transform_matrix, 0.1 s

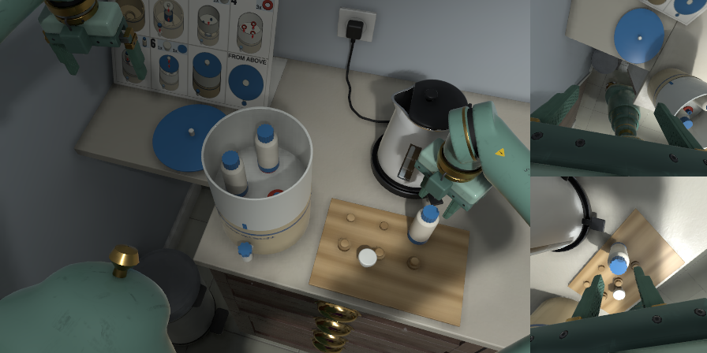R 474 -389 162, 0 0 -100, -68 -73 0, 44. L 560 189 353, 0 0 -100, 0 -100 0, 110. Camera 60 -184 919, 49 12 -86, 14 -99 -6
right matrix: 0.729 -0.685 -0.002 0.474 -0.685 -0.729 0.002 -0.389 -0.003 0.000 -1.000 0.162; gripper: 0.044
left matrix: 1.000 0.001 0.000 0.560 0.001 -1.000 0.000 0.189 0.000 0.000 -1.000 0.353; gripper: 0.110

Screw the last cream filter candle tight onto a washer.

right matrix: 0.775 -0.632 -0.003 0.475 -0.632 -0.775 0.002 -0.388 -0.003 0.000 -1.000 0.144
